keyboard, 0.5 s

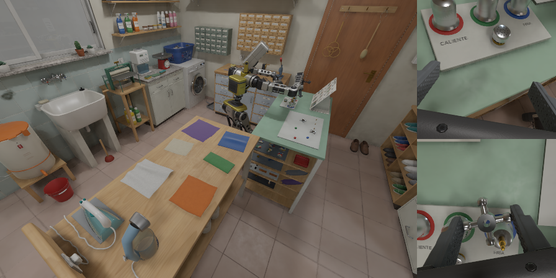R 986 792 1748, 28 96 -9, -29 0 -96, 58. L 872 845 2015, 34 63 -70, -90 0 -44, 110. Base. Camera 1797, 0 63 78, 100 -1 0

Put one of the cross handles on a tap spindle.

R> d26 w92 e8 x6
